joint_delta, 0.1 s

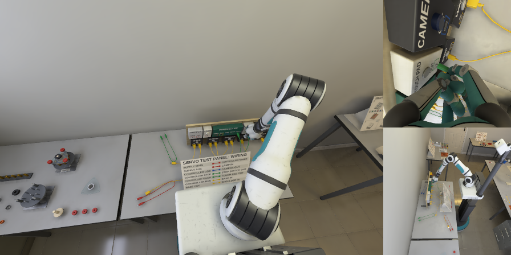R joints 37 55 102 -121 -12 -55, 546 -311 982, 33 -3 -94, -73 62 -28, 18, tips 0 32 85, 11 2 145, -5 -10 125, -1 8 145, 18 6 101. Torso joints 937. Base. Camera 14 173 1875, 59 -9 -80, -14 -99 0

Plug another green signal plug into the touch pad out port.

R499501497511499490504t500496514i483501489m492492485r507487490l502501489
